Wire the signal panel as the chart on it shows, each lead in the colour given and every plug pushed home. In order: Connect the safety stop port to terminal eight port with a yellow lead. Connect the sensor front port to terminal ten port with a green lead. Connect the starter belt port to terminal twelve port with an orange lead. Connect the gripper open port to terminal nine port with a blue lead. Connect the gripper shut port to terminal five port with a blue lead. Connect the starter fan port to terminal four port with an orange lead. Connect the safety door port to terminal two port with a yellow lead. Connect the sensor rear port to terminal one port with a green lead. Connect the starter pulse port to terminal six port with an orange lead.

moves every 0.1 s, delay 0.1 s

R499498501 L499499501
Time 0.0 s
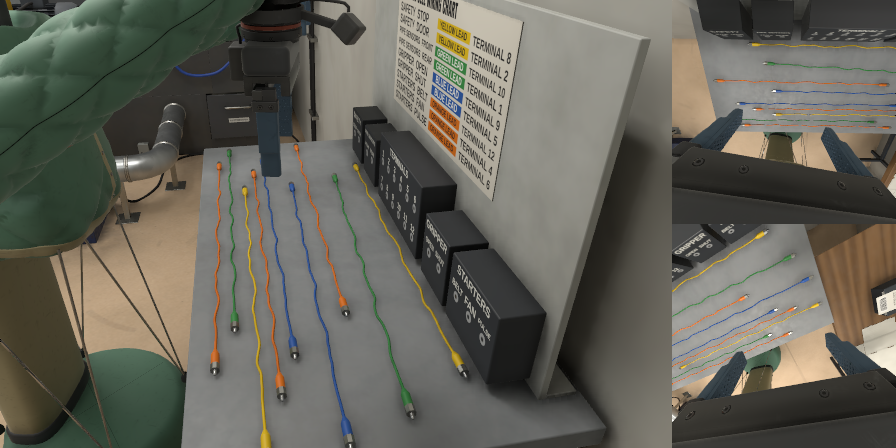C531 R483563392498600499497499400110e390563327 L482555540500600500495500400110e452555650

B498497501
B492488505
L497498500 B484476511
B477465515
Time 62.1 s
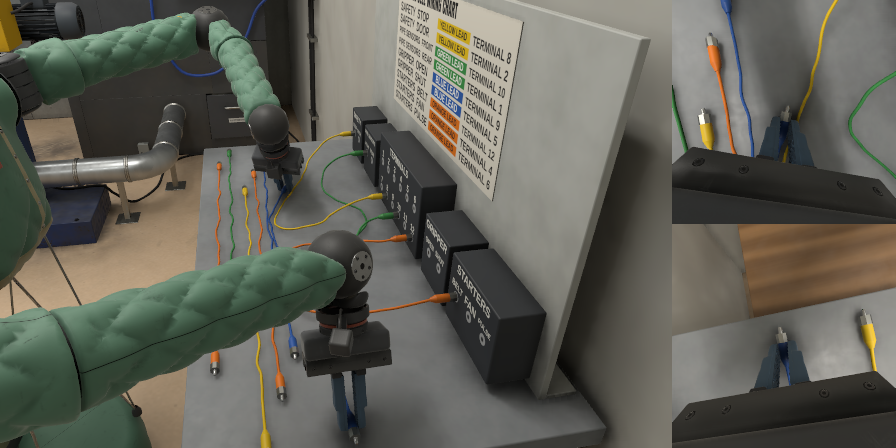C531 R507648365508591460402499478013e405574307 L470649541510591541597501475013e410568630

R508458514500481499500 L508461493500515499500
R509462515500481500500e505486505 L510462491500515499500e502482495
R510468520500480500500 L513468489501515500500e506484491
R510476527500480500500 L516476487501515500500e508488489
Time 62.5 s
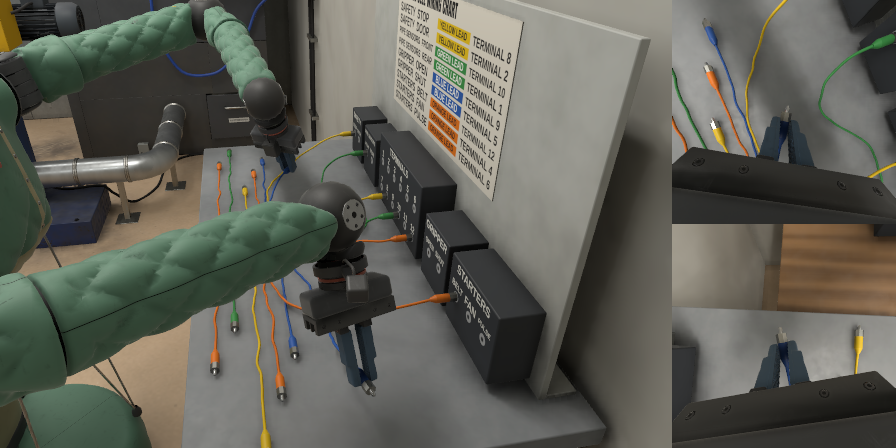C531 R510632370519591463412499453013e404569307 L473634538519591538590500456013e408560630

R509486534499481500500 L519485483500515500500
R509491540499481500500 L523489479500515499500
R508496543500480500500 L527494476500515499500
R507498543501481499500 L529498474500515499500
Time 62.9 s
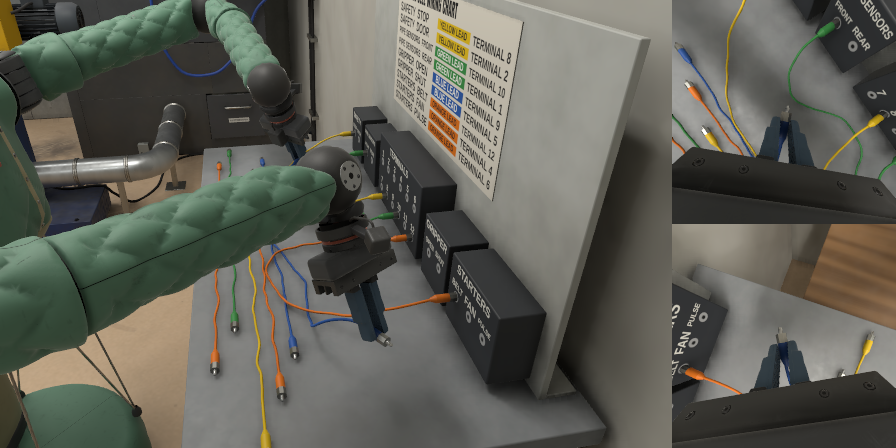C531 R515625384529591469429498429013e409566311 L481627531526590534577501437013e412556625

R507498543500481499500e520497518 L529499473500515499500
R506498543500481500500 L528499474500515499500
R507498544500480500500 L528499476500516499500
R508500544500480500500 L527500476500515499500e516504480
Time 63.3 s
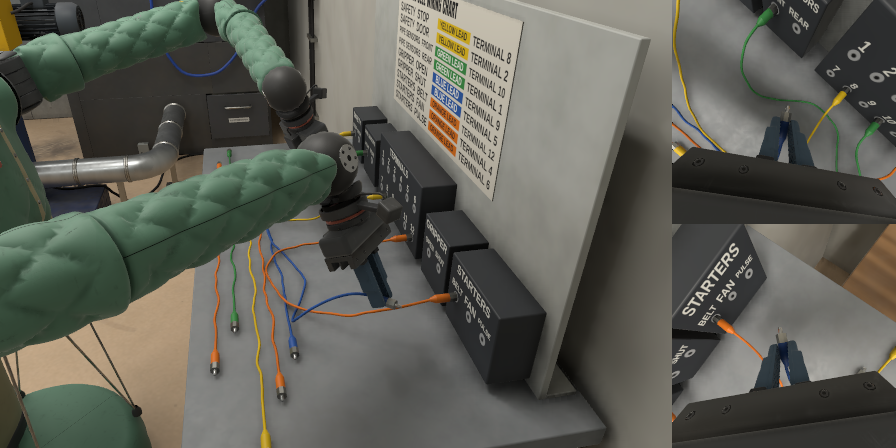C531 R518625402536591479452499412013e415564317 L494626519534590528562501421013e419556616

R509499544500481499500 L527500474499515499500e517504477
R508498543501481499500 L527499473499515499500
R507498543501480500500 L526500474500515499500
R507497543500480500500 L526504476500515499500
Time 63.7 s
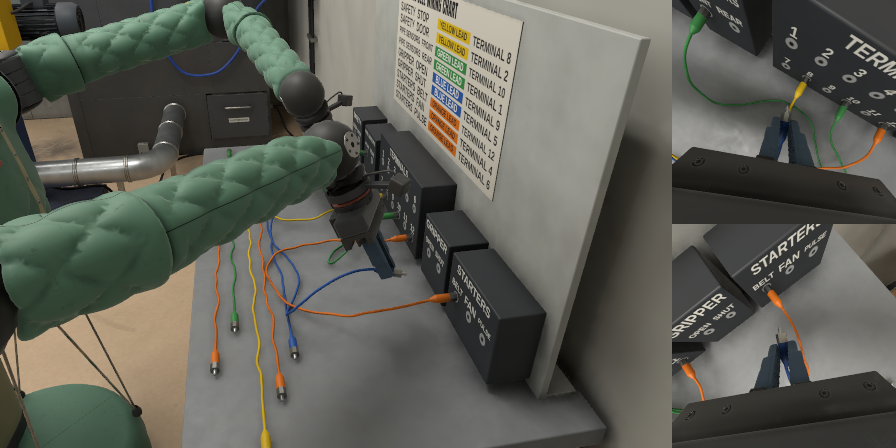C531 R522625421541591490479499402013e423564324 L506627508539590519543501410013e425556608

R507497543500481499500 L523515480500514499500
R507499541500482499500e520503524 L520525487500512499500
R509510536500485500500e519506523 L514527493500509499500
R510521529500490500500 L508523498499506500500
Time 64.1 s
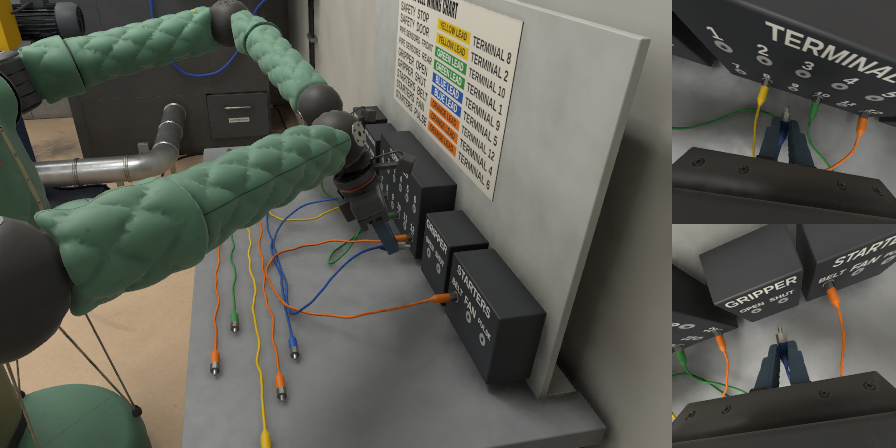C531 R525625438542591502508499400013e430564332 L517633499543589512523501403013e430561602

R508522518500495500500 L503516499499504500500
R505514509500497499500 L501509499
R502505503 L499504500
R499500501
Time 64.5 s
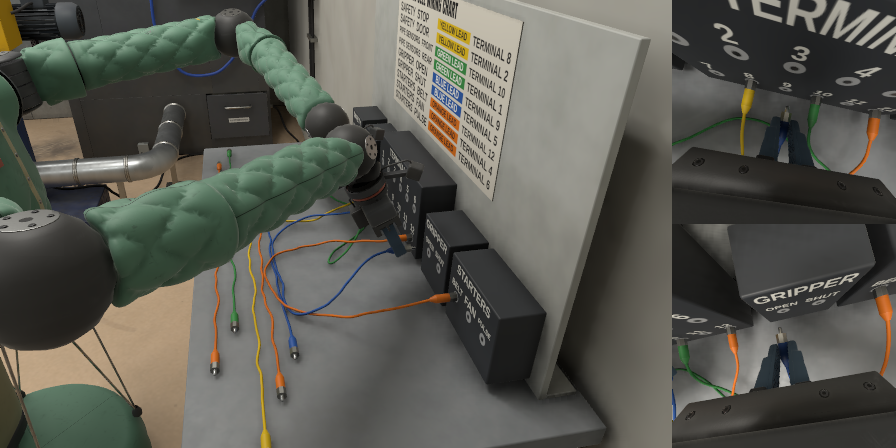C531 R529634447542591506518498402013e434568338 L520641498544590508517501401013e431566601

hold
hold
L500499501
hold
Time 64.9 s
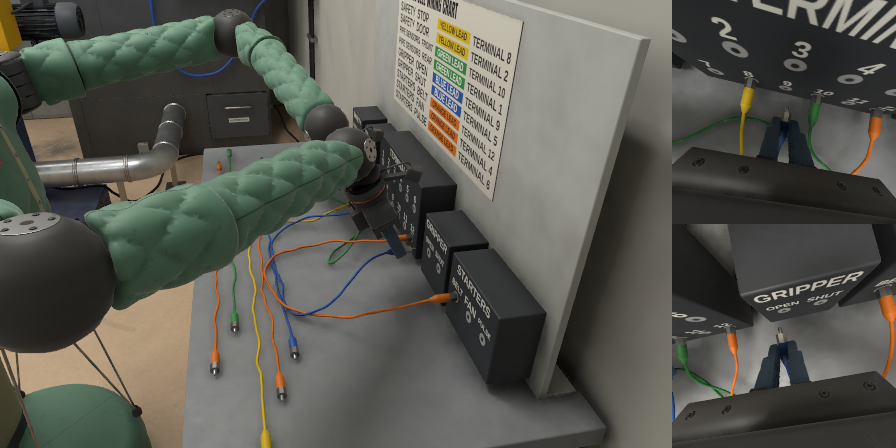C531 R529634447542590507518499402013e435568338 L520642498544589508517501401013e431566601

hold
hold
hold
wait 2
R505500497501500501500 L503497505500501499500
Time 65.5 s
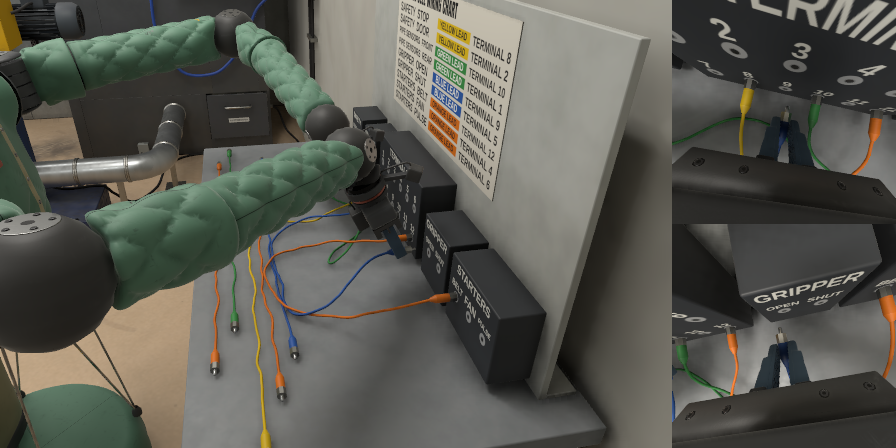C531 R529634447542590507518499402013e435568338 L520642498544589508517501401013e431566601

R510501493 L508496509
R511500495 L510497507
R510499499 L510498504
R509498502 L510498502
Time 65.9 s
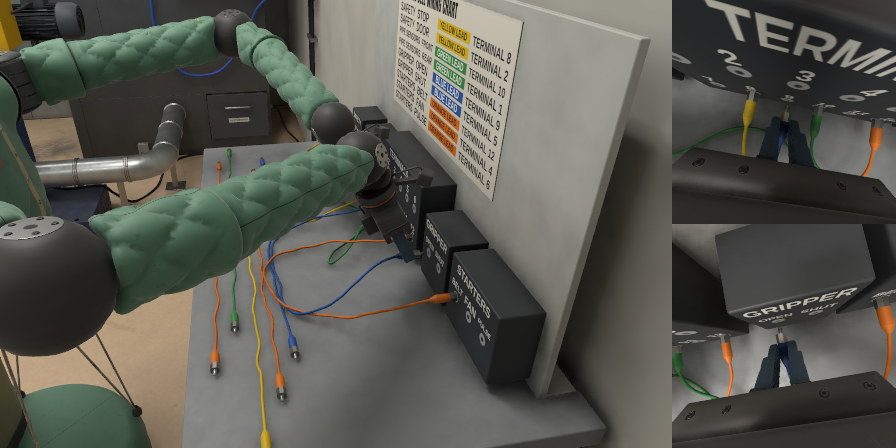C531 R533635445541591508518500402013e435569338 L523641501545589508516501401013e431566601

R508497503 L509498502
R509497502 L510498503
R511497502 L512498503
R509497502 L509498502500501498500
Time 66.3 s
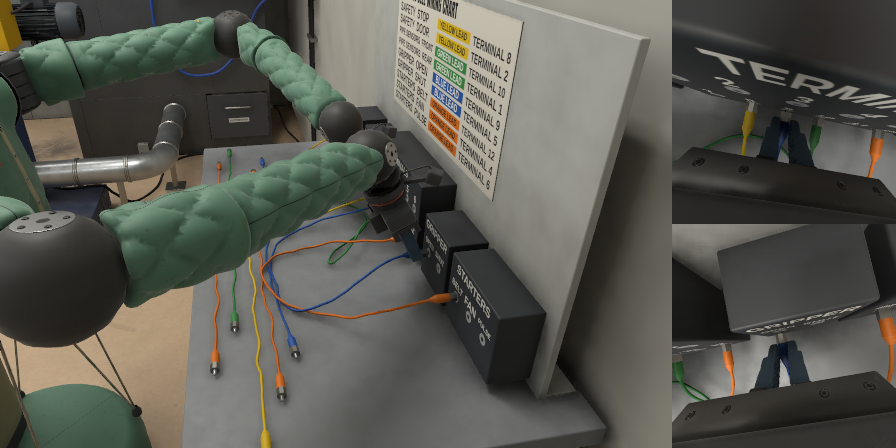C531 R537635445540591507518500402013e437569341 L527641502543590508517501401013e432567600

L505499501
R502497500 L502499500
R499497500 L500499500
L499499500
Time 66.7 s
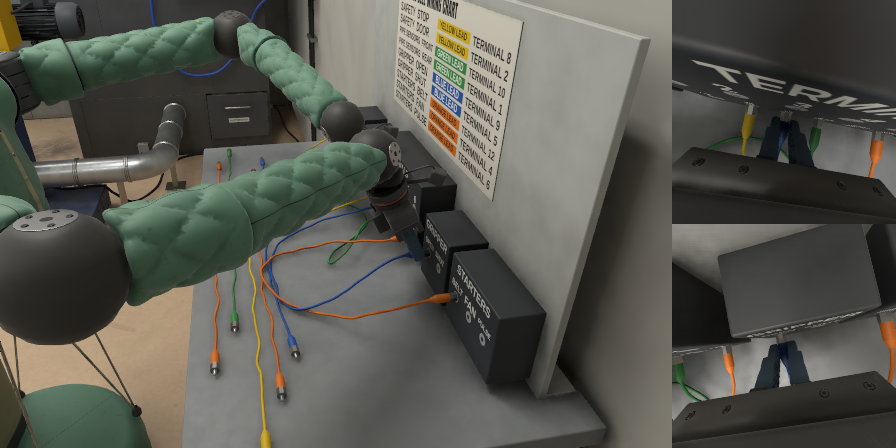C531 R537635446540591507519500402013e437570342 L527641502544590508516501401013e432567600

hold
hold
R500497500500501499514 L500499500500500499514
hold
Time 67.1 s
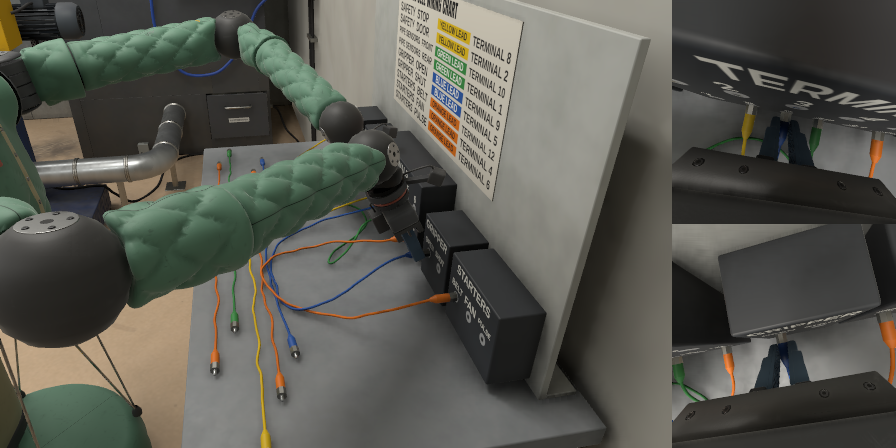C531 R537635446541591507518500402013e437569341 L527641502544589508516501401013e432567600

R500497500500500499500
hold
hold
hold
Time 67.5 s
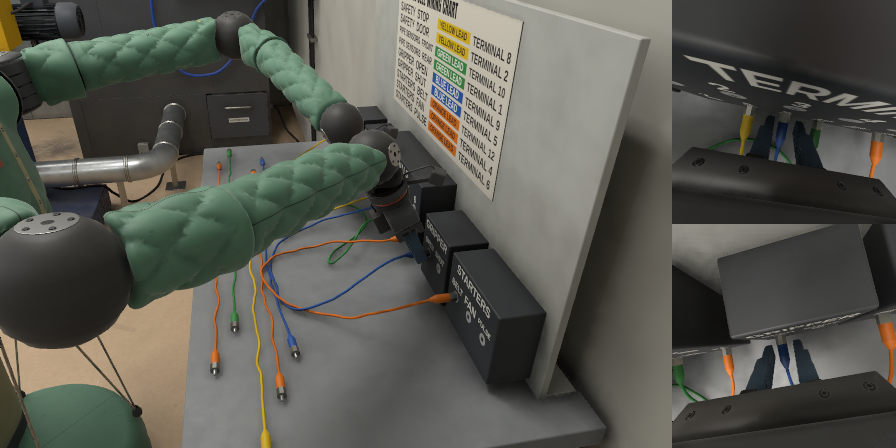C531 R538635445541591507518500402027e437569341 L527642502545589508516501401027e432567600

R495493501500503500500 L494491500500499500500
R489484500500507500500 L486480499500498500503
R484479497500511500503 L477472502500494500500
R482480491500514500500e498490500 L468471509499488500496e494485507
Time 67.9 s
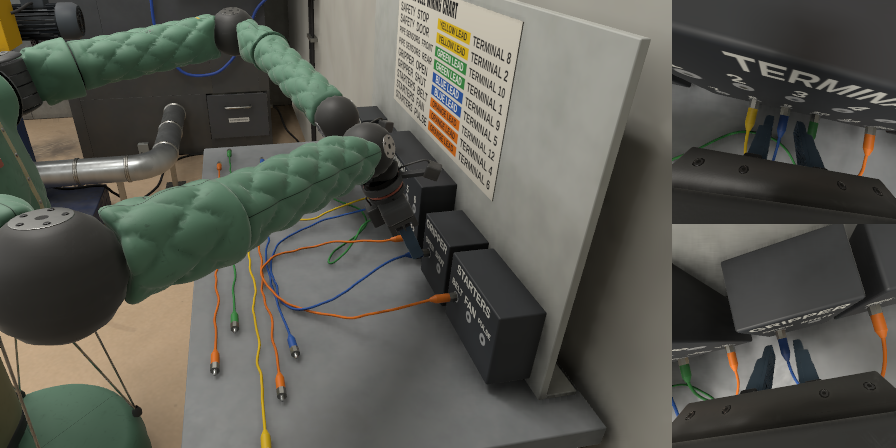C531 R535631445542591505511500401027e436568340 L524636501545589510519501402030e431565601

R482486485500516500500 L465475517499484500500
R483490481500517500495 L466480524500482501500
R483496481499517501500 L469489529500482501500
R484497481499518501500 L470497533500482501500
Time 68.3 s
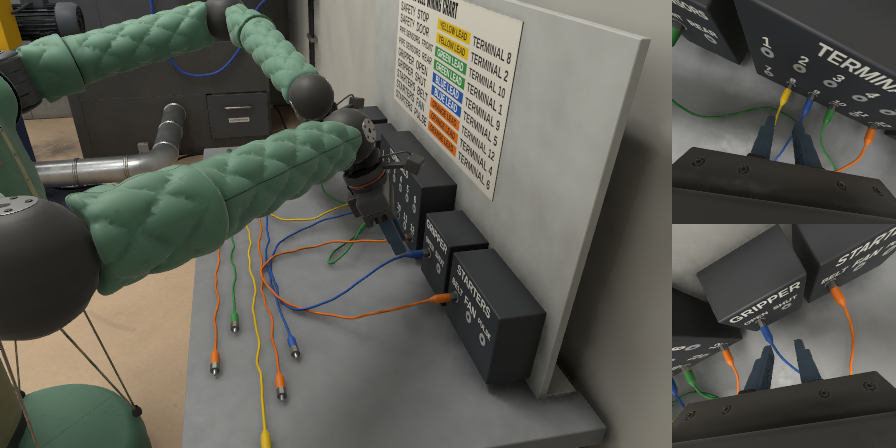C531 R528626438542591495488500401030e433563337 L510627509541589519541500409025e426557607

R484498483500519500500 L470501537500481501500
R482500485500518500500 L471502538500481501500
R479502486500518500500 L471502539499481501500
R477503486500518501500 L470501539499481501500
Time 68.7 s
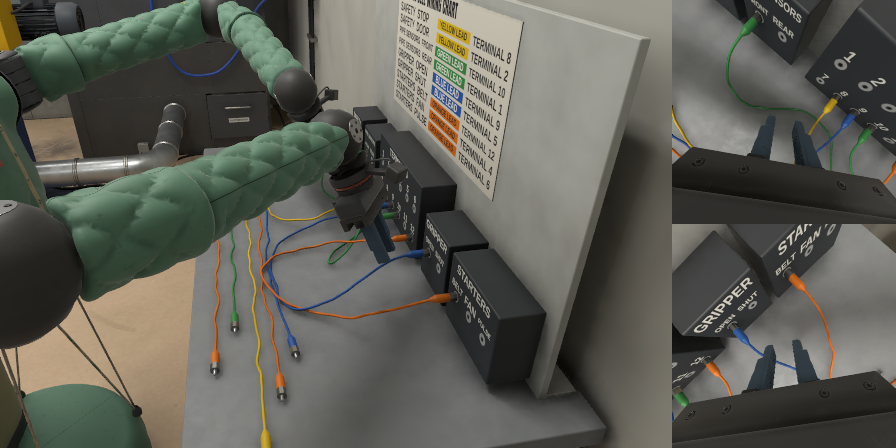C531 R521626431538591484462500408025e430563333 L498628524534589529564500423025e419557616

R476504487499518501500 L471501538500481500500e484503520
R476505487499518500500 L471502538500481500500e483503520
R477504488500518500500 L472503537500482501500e483506520
R477504486500518501500 L473504540500481501500e482507520
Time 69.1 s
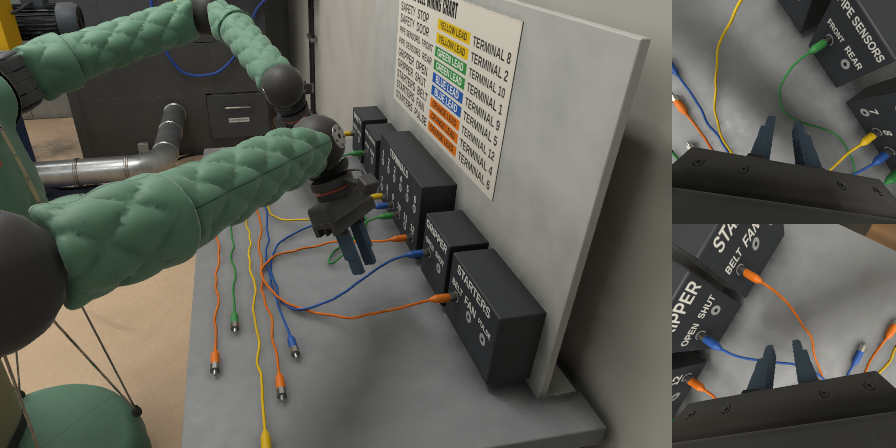C531 R511629425533591474439500421025e428563331 L486629539525590536582499443025e410557627

R478504487500518501500 L474504539500481501500
R478504488500518500500 L472505537499481501500
R477504488500518500500e500501500 L471504537499481500500
R477502487500518500500e499501499 L471502536500482500500
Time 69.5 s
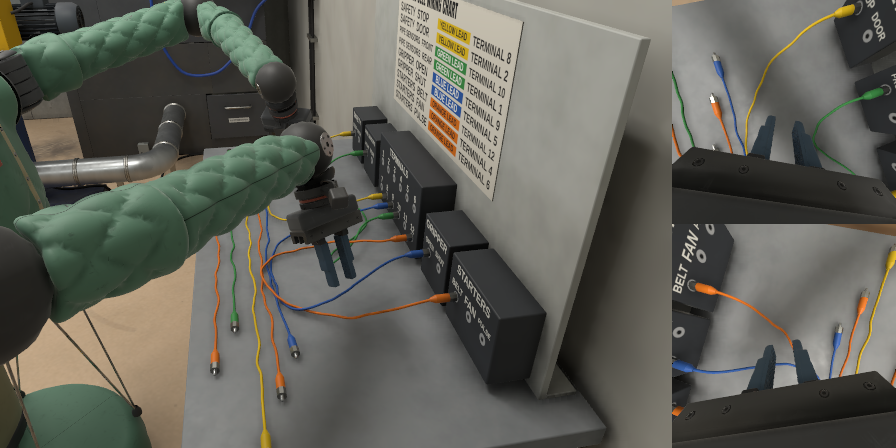C531 R502631419524591467420500440025e426564328 L475631556514590541595500468025e400560638

R477501487500518501500 L470502536500482501500
R476504486500518501500 L470503537500482501500
R477506486500518501500 L470504538500481501500
R478508487500518500500 L470506536500482501500e472508519
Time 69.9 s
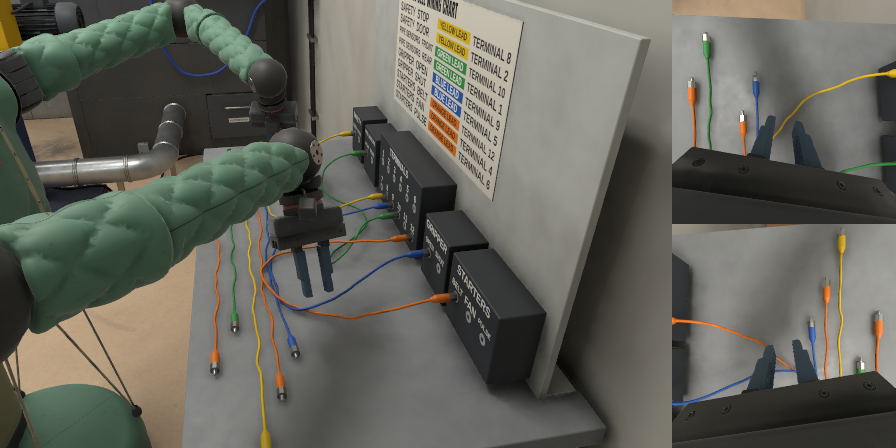C531 R493633413514591462407500464025e424565325 L463633571502591542600500494025e387563648

R480512486500517500500 L471511532500485500500e474508516
R484518486500514500500 L476518523500490500500
R487520487500511501500 L482520515500494500500
R491516489500508501500 L489515508500497500500
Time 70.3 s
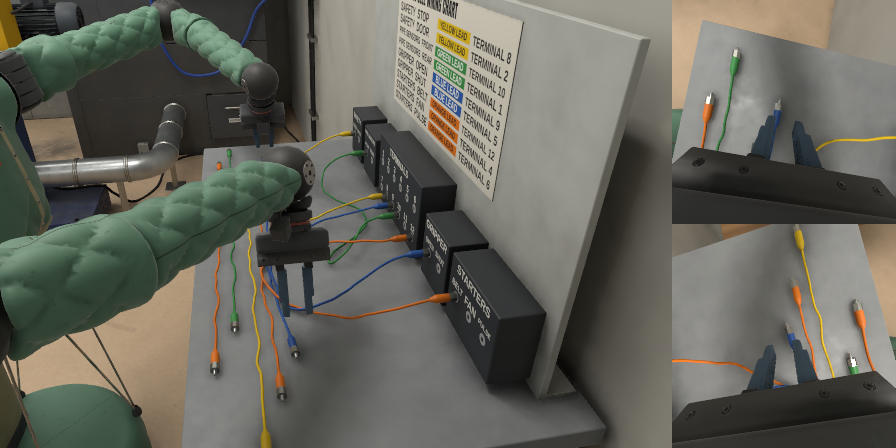C531 R485640408505591460401500486025e421569321 L452639584494591542599500514025e374567656

R495509492500505500500 L494508504
L497502501
R498500499
hold
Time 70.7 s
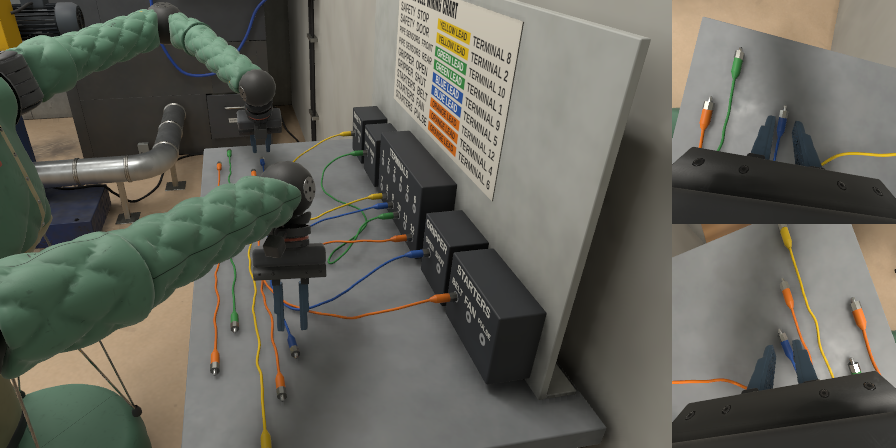C531 R484643405503591460400499492025e419571319 L449643586493591541599500516025e371570658

hold
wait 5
R500499498 L499499498
hold
hold
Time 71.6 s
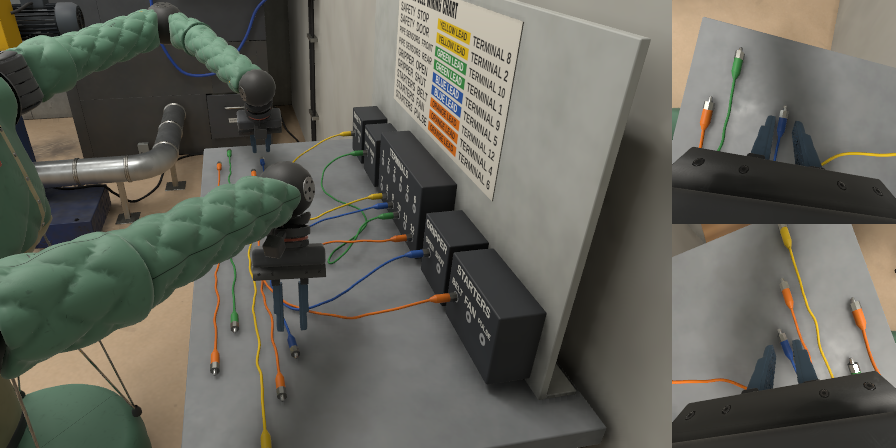C531 R484643405503591460400499492025e419571319 L449643586493591541599500516025e371570658

L499498499
hold
L499499500
R498500499500496500500 L499505502500499500500
R498503498500492500500 L499511503
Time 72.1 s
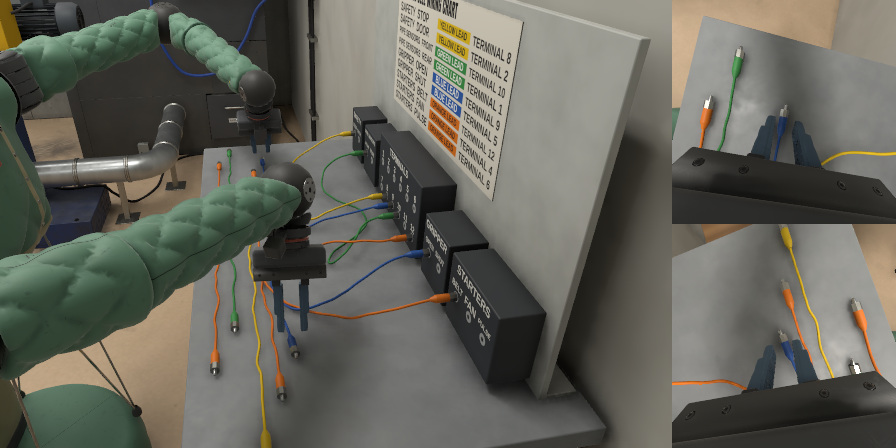C531 R484644405503591460400499491025e419571319 L449643585493591541599500516025e371570658

R499504498500490500500 L499514502
R499505499500490500500 L500514501
R498510498500492500500 L500511500500500500500
R498515498500496500500e503506502 L498508500
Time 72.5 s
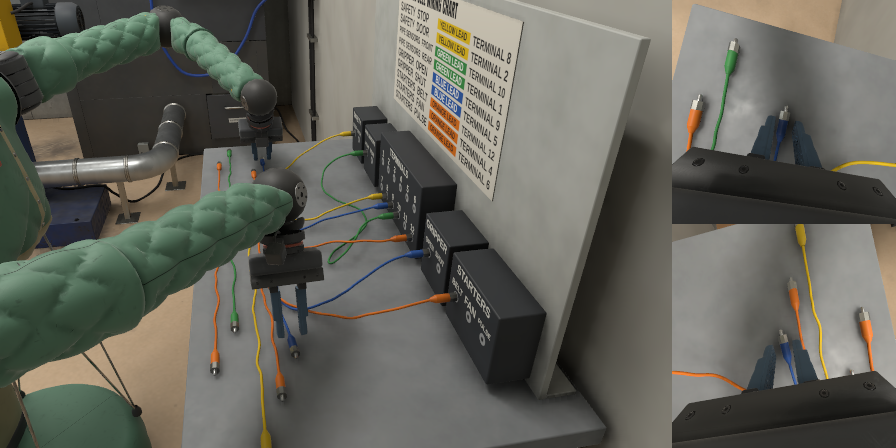C531 R483646404508591460403499477025e418572318 L450650587493591541599500517025e371572658

R499514499500498500500e505504504 L498506499
R499510500 L499505500
L499502500
hold
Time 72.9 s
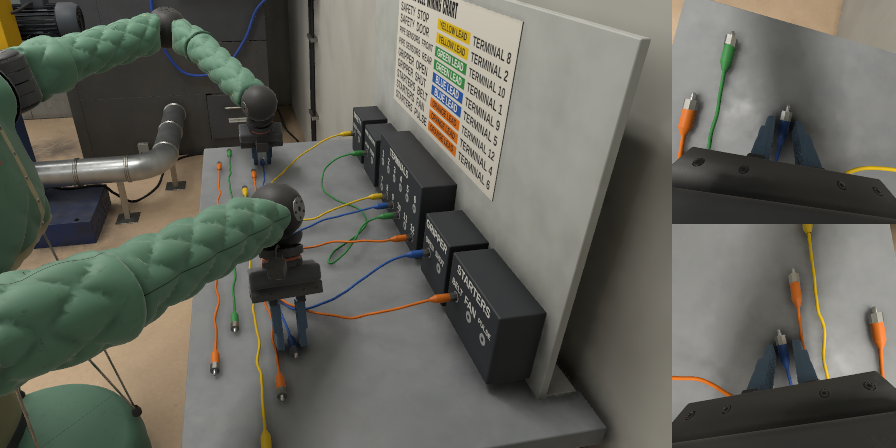C531 R483652404509591460403499475025e418573318 L449652586492591541599501517025e372573657

R499498500500500499475 L499500500500500500475
hold
hold
hold
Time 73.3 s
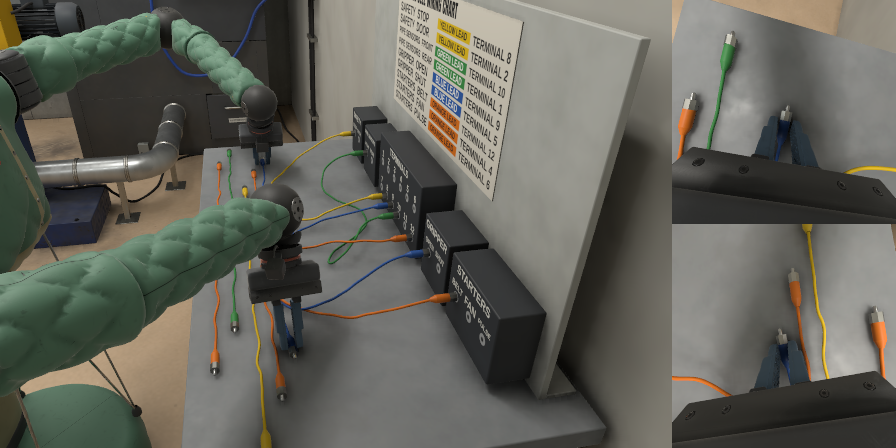C531 R483652404510591460403499475013e418574318 L449652586492591541599501517013e372573657

hold
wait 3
R501492501500496500500 L504486497500504500500
R503485503500492500500 L509470494500510500500
R504478505500488500500 L512457491500514500500
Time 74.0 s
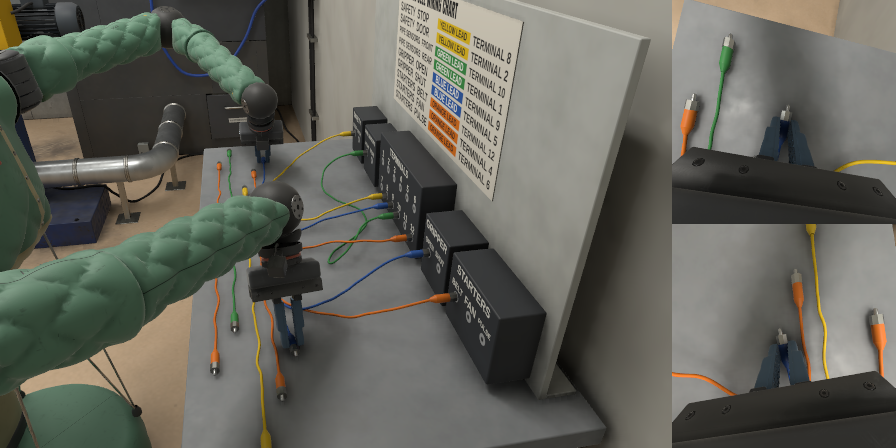C531 R484650405511591461404499471013e418573317 L451649586494591542599501512013e372573657

R504474505500485500500 L513452488500516500500e509480493
R505471506500483500500 L519452481501518500500e517479489
R504472506500484500500 L523461474501518500500e525481484
R506471507500484500500 L527475464500518500500e534484478
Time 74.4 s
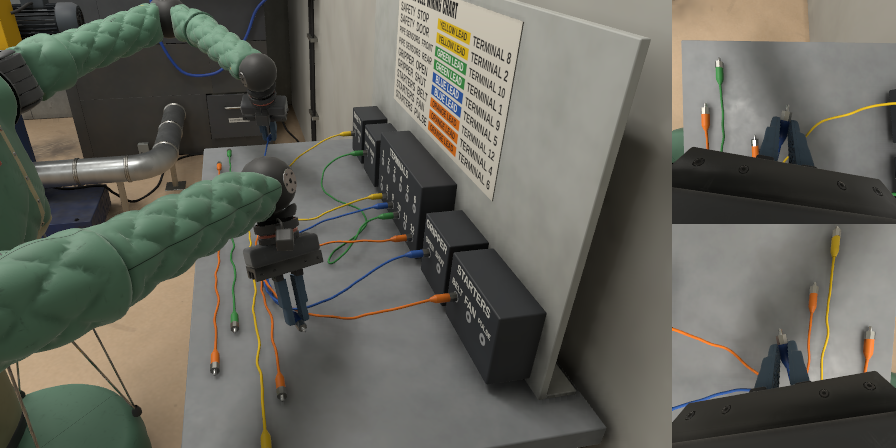C531 R486639407520591464413499450013e416569317 L458630579505591542599501487013e375565655

R507473508500484500500 L527488457500518500500
R509473509500483499500 L529494452500518499500
R510478508500483499500e501490503 L528497452500517499500
R514484509500484499500 L528498451500517499500
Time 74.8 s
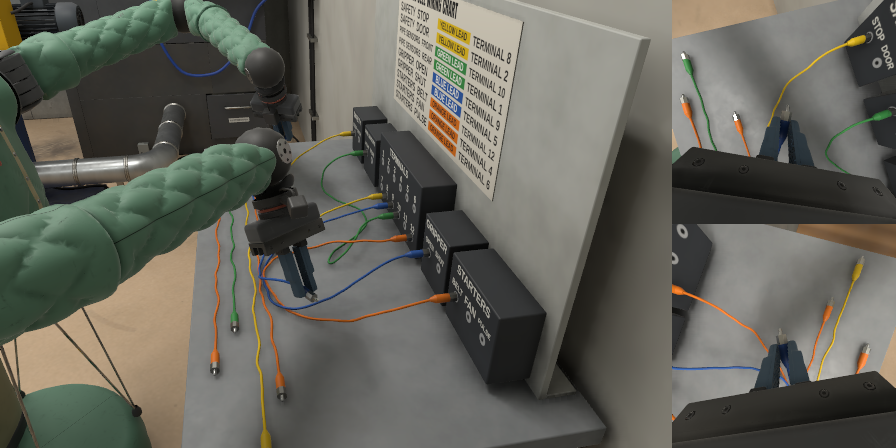C531 R490629411528591470428499431013e415565316 L470625561515590540593501462013e389559645

R518490511500484500500 L527497451500517499500e539495466
R523495512500484500500 L528496451500518500500e537494465
R525497511500484499500 L529495452500518500500
R524498511500484499500 L528497453499517499500
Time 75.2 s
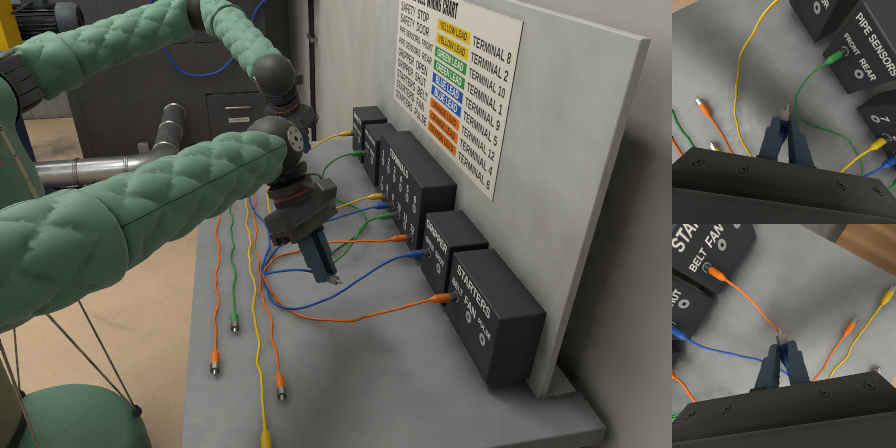C531 R499625415535591477447499415013e416562318 L483624540525590535580502440013e405556632

R524498513500483499500 L526498453499517499500
R524498515500483499500 L526497452500517499500
R524498514500484499500 L526496452500517499500e529500462
R524498513500484499500 L525497452499517499500e527501462
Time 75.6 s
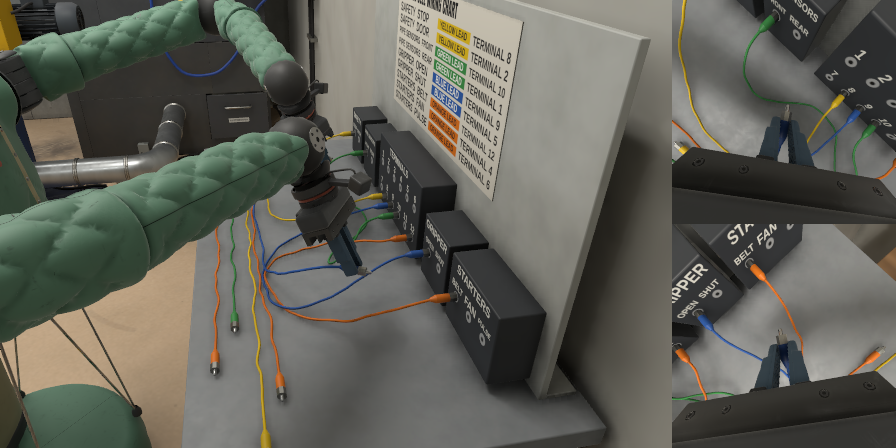C531 R509625421540591486469499405013e419563320 L495624519533590528562501422013e418555618

R523498513500484499500 L524497453499517500500
R523498514500484499500 L525497453500517500500
R525499515500483499500 L528496452500517499500
R524501514500484499500e514503515 L528496453499517499500
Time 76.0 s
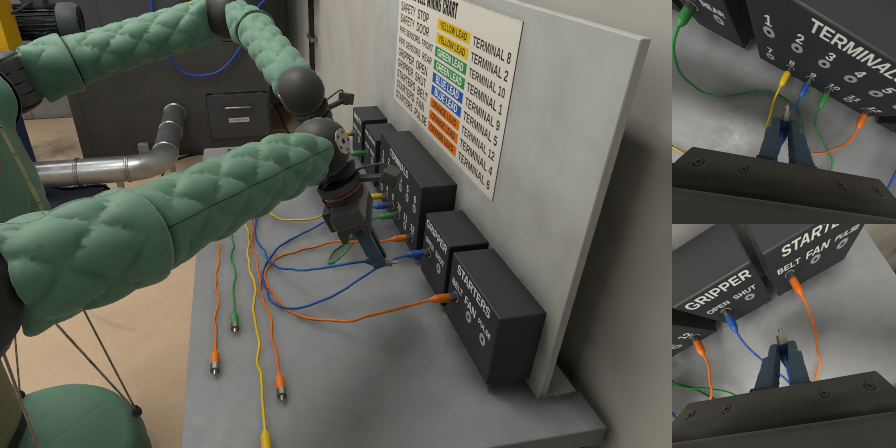C531 R520625426543590496492499400013e423564324 L506623498538590519540502409013e428555603

R522504514500485499500 L527497455499516499500
R517510514500487500500 L525500463500513499500
R512517513500491500500 L524503472500510499500
R508516510500494499500 L521505482499506499500
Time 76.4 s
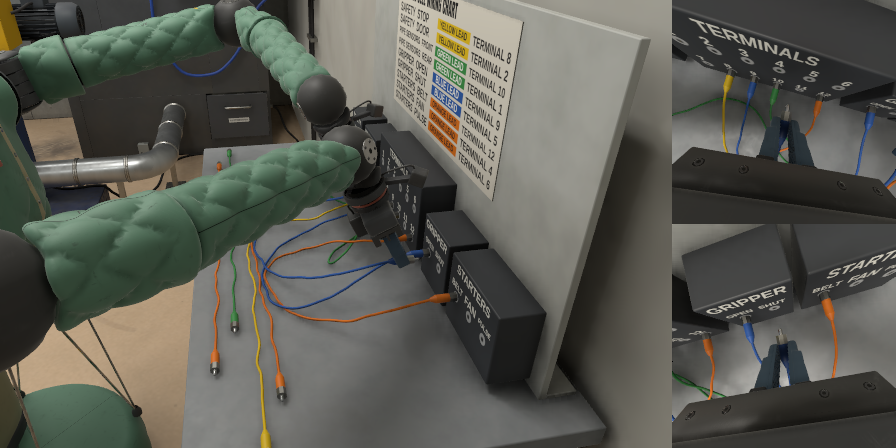C531 R529630432542590505513499401013e427565328 L518623480542590510520502402013e436557588

R505511505500496499500 L515505492
R501504503 L507502498
R499499502 L501499500500500500500
hold
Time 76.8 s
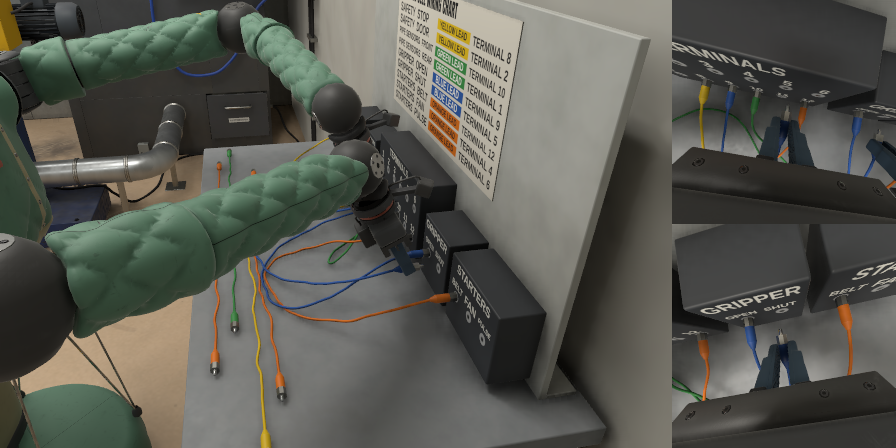C531 R531634434543590507518499402013e429568330 L524625476543590508517501401013e439559582

hold
hold
hold
hold
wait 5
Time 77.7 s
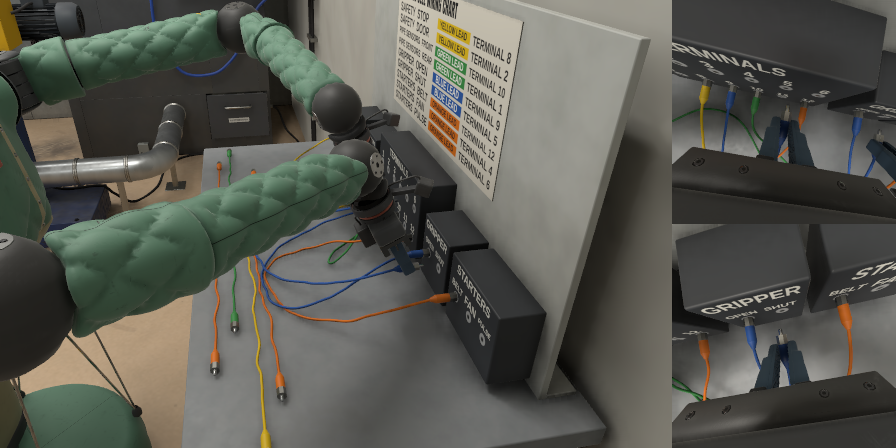C531 R531634434543590507518499402013e429568330 L524625476543590508517501401013e439559582

hold
R499498502 L498499502
hold
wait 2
R505500497500500501500 L504498505
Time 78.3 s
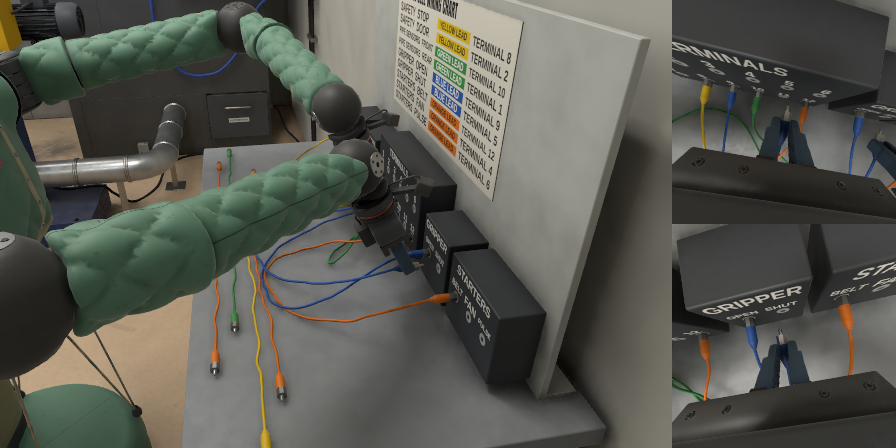C531 R531634434543590507518499402013e429568330 L524626476543590508517501401013e439559582

R512501494 L509498508500500499500
R514501496 L510499508
R511499501 L509499504
R509498503 L508497502
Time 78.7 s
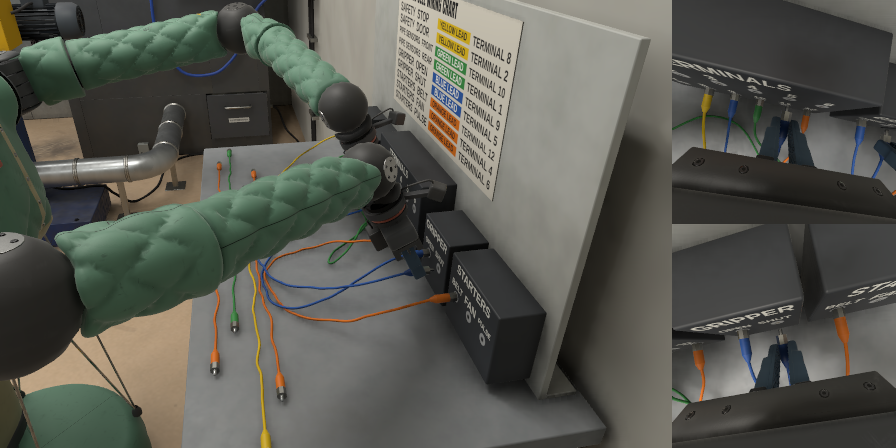C531 R536635432542591507518500402013e430569332 L527626479543590508517501401013e438560583

R509498503 L508497502
R510499502 L509498502
R511499503 L510498502
R510500502
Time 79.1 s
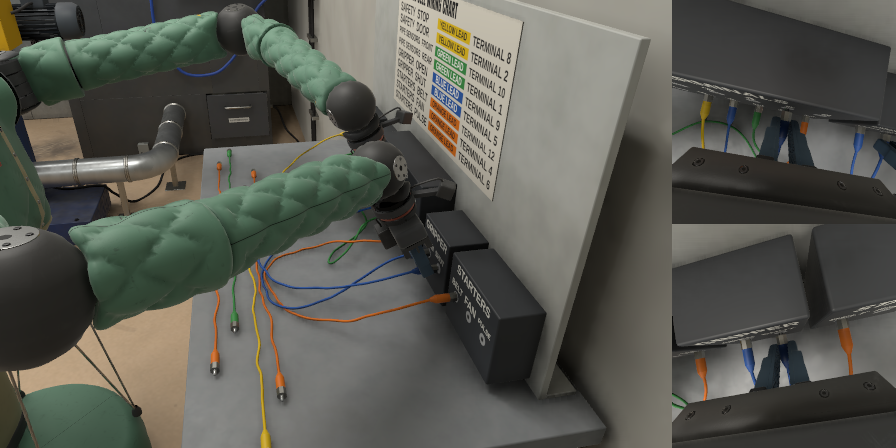C531 R540635433541591507518500402013e432569334 L530625479542590508517501401013e439560581

R505500501
R502500500 L501499500
R499501499 L498499500
hold
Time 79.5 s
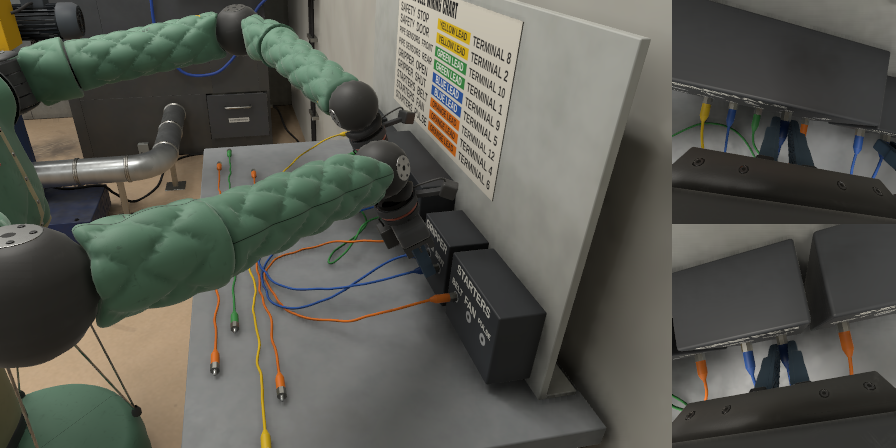C531 R540635433541591507518500402013e433569335 L531625479543590508517501401013e439561581

hold
hold
R500500500500500500514 L498499501500500500514
hold
hold
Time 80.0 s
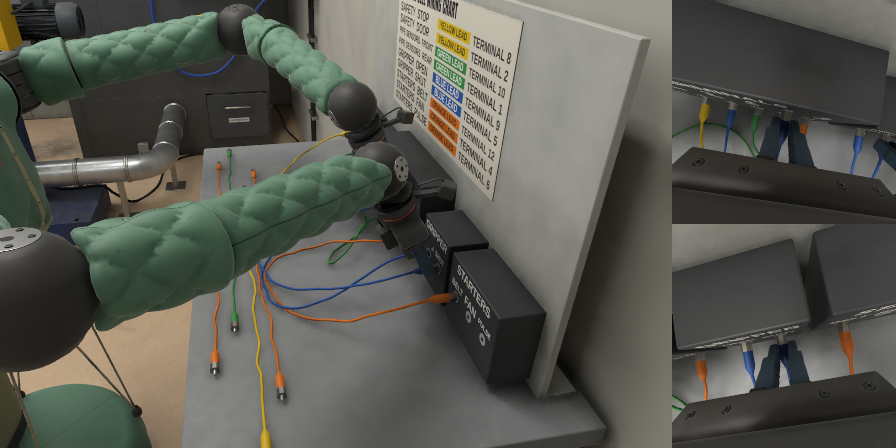C531 R540635433542590508518500402013e432570334 L531626479543590508517501401014e439560581

hold
R494491501499502500500 L493490500499499500500
R488481500500506500500 L485480499499498500500
R483477496500510500500e498490499 L475475504500494500500
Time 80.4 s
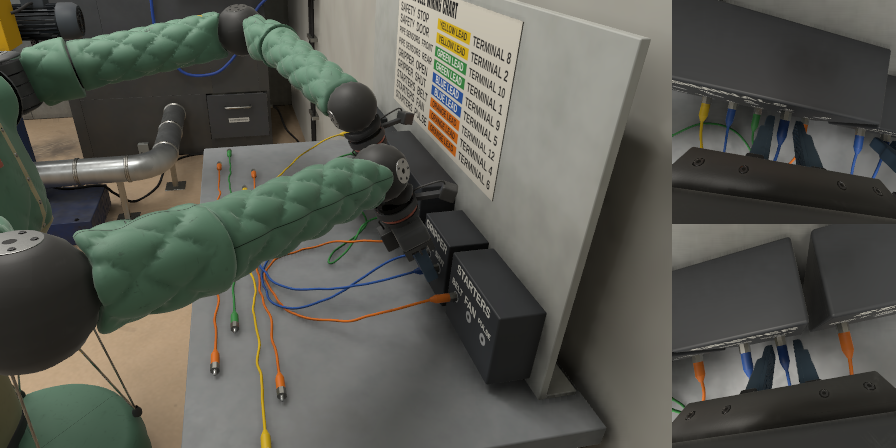C531 R540635433542591507517500402027e432569334 L530625479543590508517501401027e439560582

R480481488500514500503 L466480513500488500503
R480487482500516500500 L462488522500484500500
R481494480499516501500 L462496527500482501500e492494515
R481497479499517501495 L464501532500481501496
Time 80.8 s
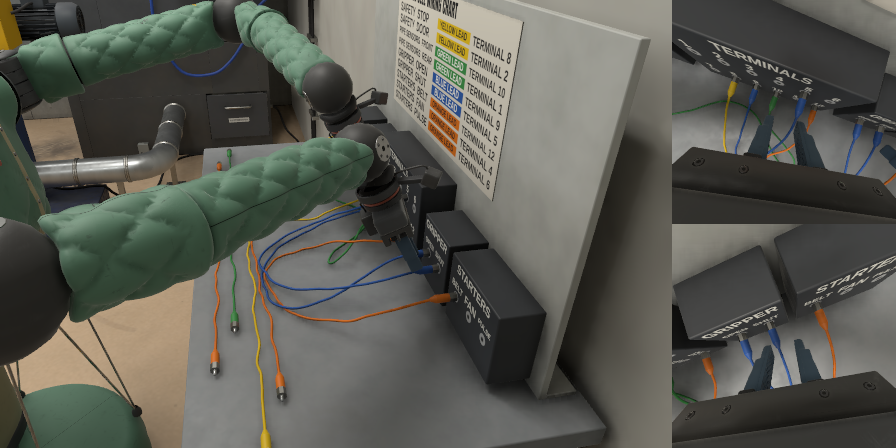C531 R532627428543590500499500400030e428564330 L517617483542590514532500405030e435554588

R479498478500518500500 L466503536500480501500
R477499480500517500500 L467506539500481501500
R476500481500517501500 L467507542500481500500
R476501483500518501500 L467508542500481500500
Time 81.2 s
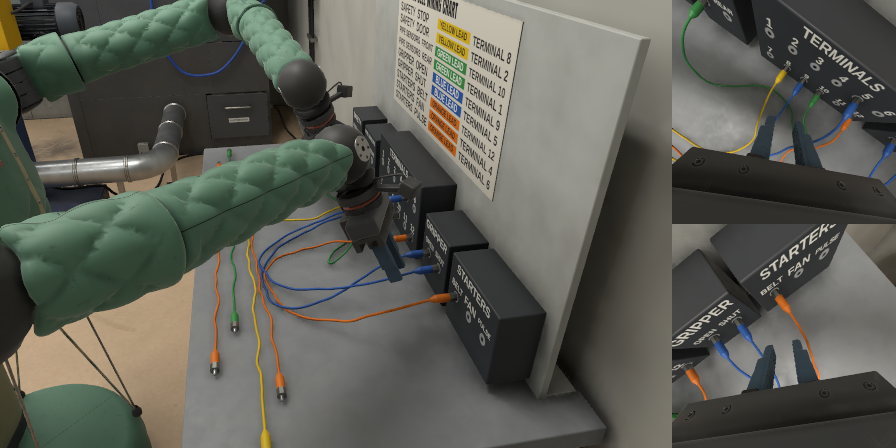C531 R524627419541591489474500404025e423564325 L503618497536590525557500418026e430552598

R476502484500518500500e497500497 L468507539500480501500
R476504483500517500500 L469507538500480501500
R476504483500517501500 L470506538500481501500
R474504482500517501500 L469506540500481501500
